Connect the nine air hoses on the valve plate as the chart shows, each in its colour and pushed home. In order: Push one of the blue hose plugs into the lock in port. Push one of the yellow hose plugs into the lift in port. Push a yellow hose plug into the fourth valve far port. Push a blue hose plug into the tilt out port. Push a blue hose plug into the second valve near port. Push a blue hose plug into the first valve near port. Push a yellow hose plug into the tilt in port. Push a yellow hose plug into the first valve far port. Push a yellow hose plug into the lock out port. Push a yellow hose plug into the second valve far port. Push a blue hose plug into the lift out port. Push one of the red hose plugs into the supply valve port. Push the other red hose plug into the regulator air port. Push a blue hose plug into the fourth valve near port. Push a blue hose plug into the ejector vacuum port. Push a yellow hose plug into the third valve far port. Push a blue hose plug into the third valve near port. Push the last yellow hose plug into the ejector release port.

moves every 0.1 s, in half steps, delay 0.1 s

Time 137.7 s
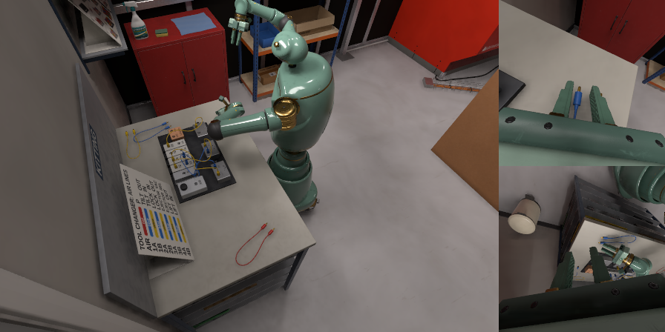C554 R482720643477590464585500447027e560700669 L458782564447559561575500566028e467724467

L503498500
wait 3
L504516495500498500500
L506532492
L505536494
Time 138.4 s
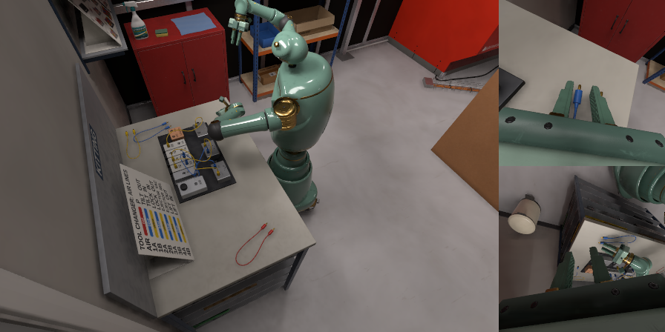C554 R482720643477590464585500447027e560700669 L459784564447559560575500566028e467725467

L501528498
L500520500
L501514498
hold
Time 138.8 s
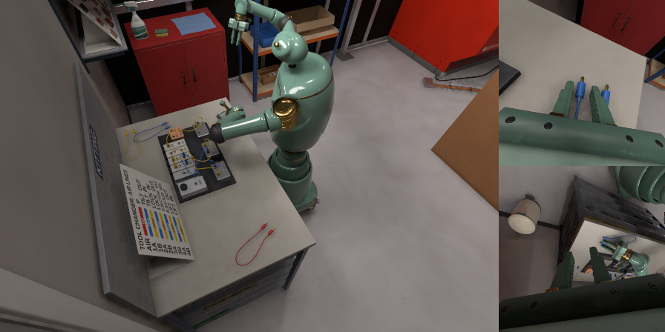C554 R482720643477590464585500447027e560700669 L459790564446559561575500567028e468729467

L501506498500498500500
hold
L501506498498500499472
hold
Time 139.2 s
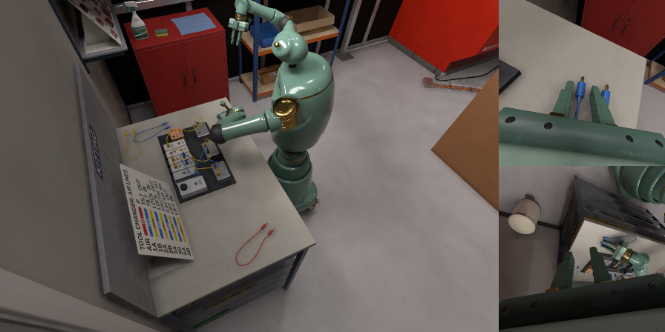C554 R482720643477590464585500447027e560700669 L459790564445558561574500567027e468730467

hold
hold
hold
hold
L498486499
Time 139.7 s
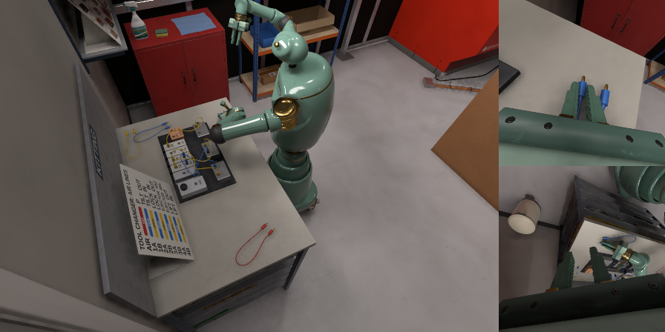C554 R482720643477590464585500447027e560700669 L459790564446558561575500567012e468730467

L498462499500498497500
L497432498508492486500
L496414492518484471500
L493412487525476458500
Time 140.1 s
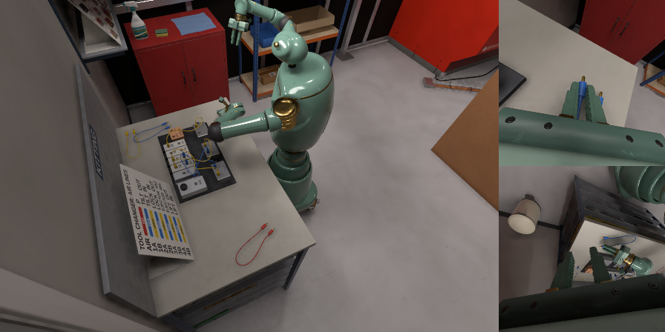C554 R482720643477590464585500447027e560700669 L459780563448560561572492569012e467726465

L491418483527472452500
L488426480527470450500
L484432475525470448500
L482440468523468447500
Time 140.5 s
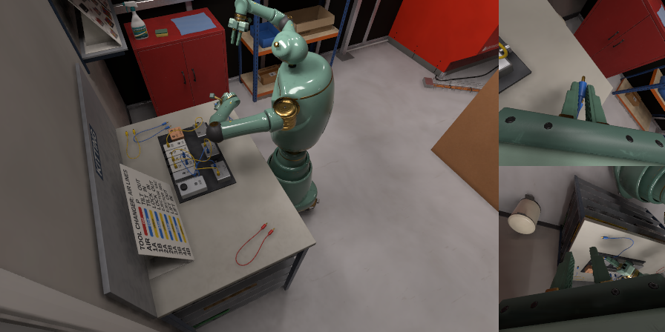C554 R482720643477590464585500447027e560700669 L456762558458566563543454577012e468714454

L478444463522468446500e514456450
L476452459519466446500e517460449
L474458455519466446500e520468452
L472466451517464445500
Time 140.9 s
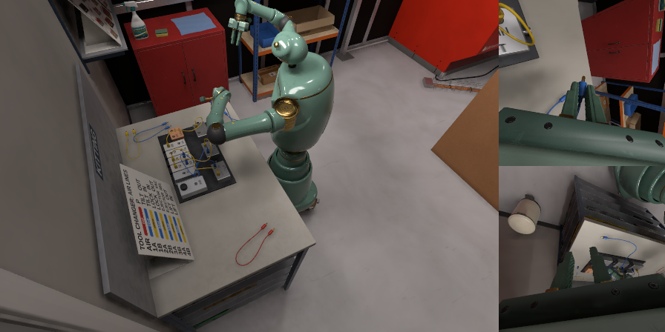C554 R482720643477590464585500447027e560700669 L451752550469570564501433574012e471706443

L469472448515464445500
L468478447512464446500
L469484445512464446500
L469490443509462446500
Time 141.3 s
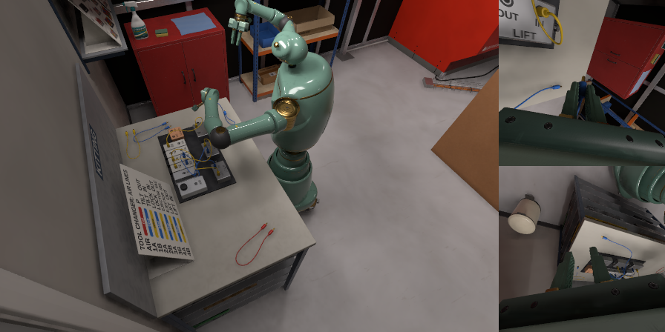C554 R482720643477590464585500447027e560700669 L445748541479574564461433564012e475704436

L469496443507462445500
L469508443505462445500
L469520443502462446500
L471536447501462447500
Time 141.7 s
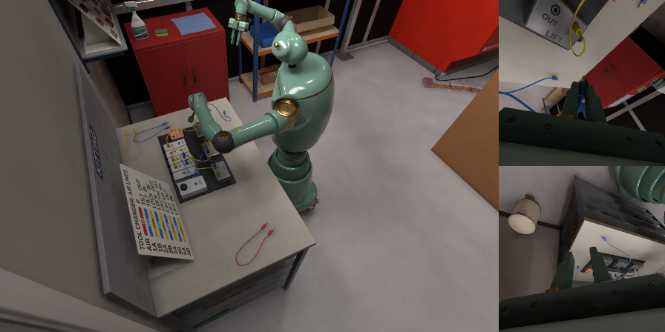C554 R482720643477590464585500447027e560700669 L438748527493577564419458542012e479704430

L476550453499462449500
L483562464497464452500e496512505
L488568476496468459500
L491564485496476469500
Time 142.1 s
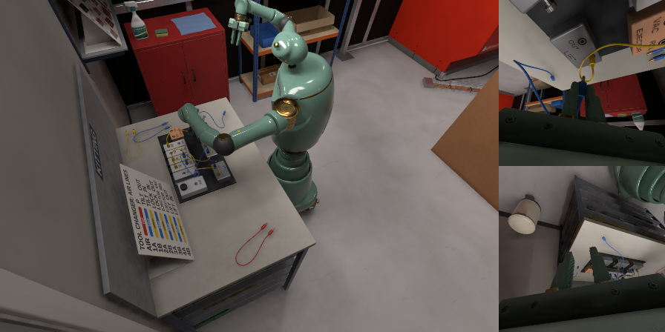C554 R482720643477590464585500447027e560700669 L434759520503578562403487521012e478707430

L497558490498484480500
L499544494497492490500
L501530498
L500514500500500500500
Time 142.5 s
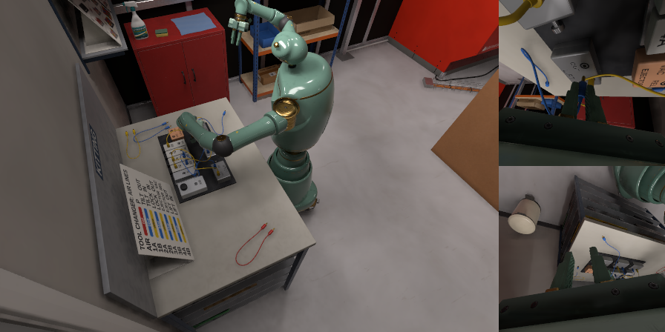C554 R482720643477590464585500447027e560700669 L433770518507579562401500511012e477711432

hold
L501498498
hold
L501500498
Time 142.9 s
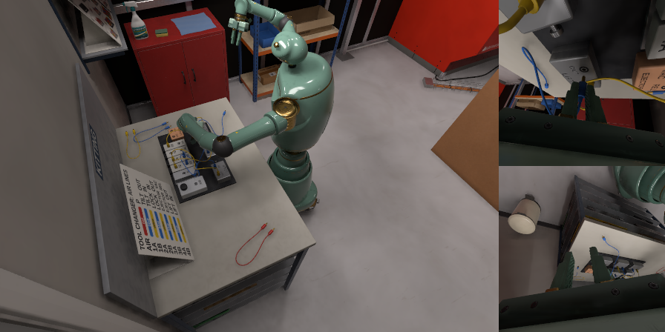C554 R482720643477590464585500447027e560700669 L433771518507578562401500511012e477713432

L501506498
L502512497501498498500
L502512497
L504510498
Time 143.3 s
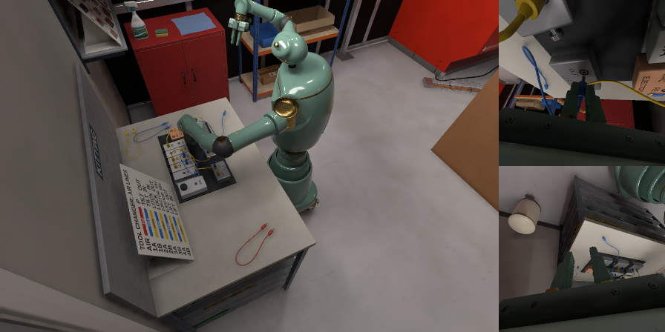C554 R482720643478590464585500447027e560700669 L433773518507578562401500510012e477714432

L503512500
L501514498
L500508500
hold
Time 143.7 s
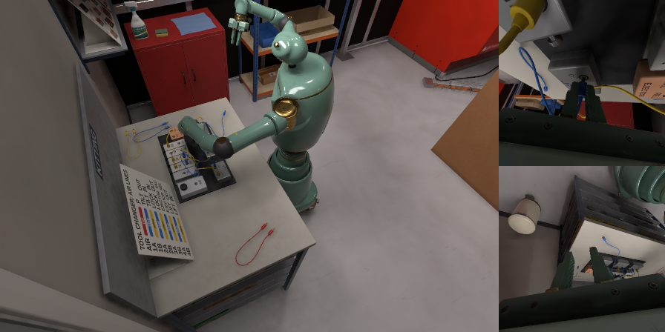C554 R482720643477590464585500447027e560700669 L433775518507578562401500510012e477715432

hold
L501510498
L501518498
L501524498
L501524498
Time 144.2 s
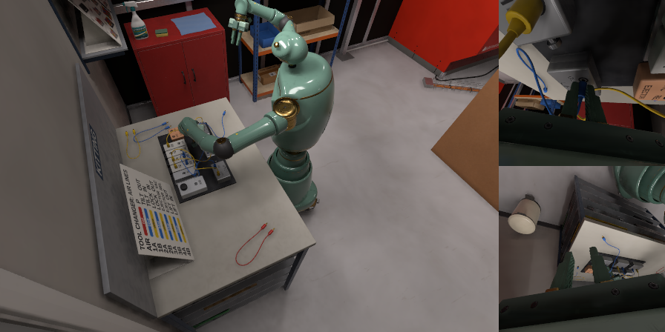C554 R482720643477590464585500447027e560700669 L433776518506577563401500510012e477716432

L501522498e499500504
hold
L501510498
L501504498
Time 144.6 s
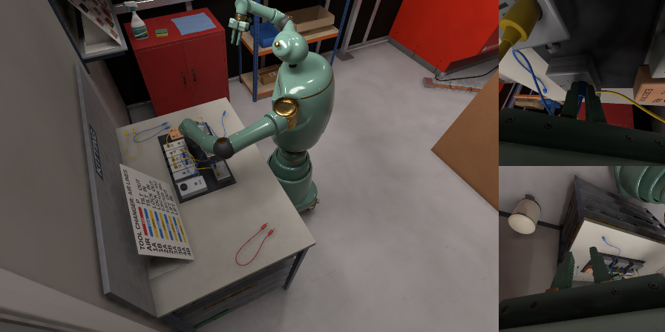C554 R482720643477590464585500447027e560700669 L433777518506577563401500510012e477716433

hold
hold
hold
hold
L501500498
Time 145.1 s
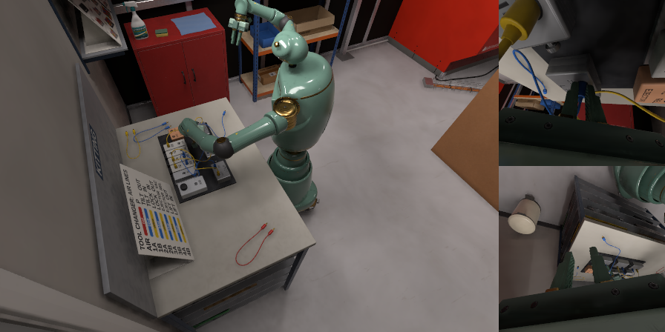C554 R482720643477590464585500447027e560700669 L433777518506578563401500510012e477716433

L501498498497500500514
hold
L501496498500500500500
hold
